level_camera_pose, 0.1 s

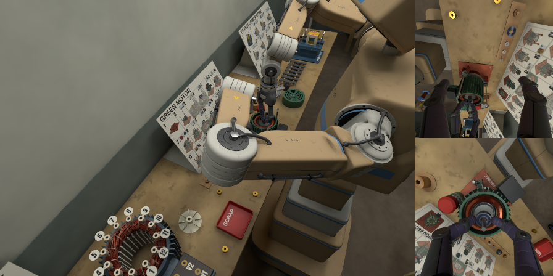R 173 700 702, 0 100 0, 27 0 -96, 27, tips 0 -22 145, 0 21 146. L 57 661 561, 11 94 32, -95 0 33, 126, tips 0 75 146, 0 -74 147. Base. Camera 862, -7 76 65, 100 9 0
R543675426500600500527500404027t500500500i500500500 L514665390511594532405500533126t500500500i500500500 B500500500

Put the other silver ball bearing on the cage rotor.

R543677425500600500527500404012t500505499i500492498
